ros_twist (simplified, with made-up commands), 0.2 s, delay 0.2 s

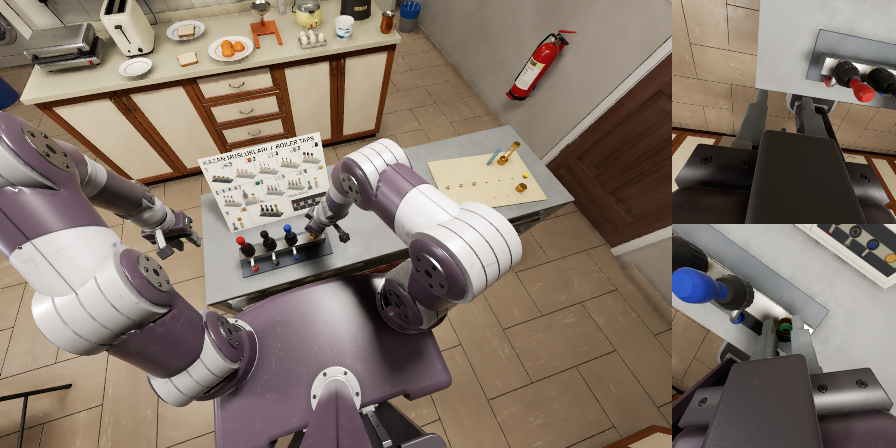R 394 -43 961, 28 28 -92, 71 -71 0, 19. L 384 309 1067, 0 0 -100, 0 -100 0, 37. Base. Camera 4 -16 1716, 45 -13 -89, -27 -96 0

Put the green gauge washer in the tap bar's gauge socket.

right_twist: {linear: {x: -0.001, y: 0.000, z: -0.024}, angular: {x: 0.00, y: 0.00, z: 0.00}}
right_gripper: {position: 0.016}
left_twist: {linear: {x: 0.000, y: 0.000, z: 0.000}, angular: {x: 0.00, y: 0.00, z: 0.00}}
left_gripper: {position: 0.037}
cmd_vel: {linear: {x: 0.000, y: 0.000}, angular: {z: 0.00}}
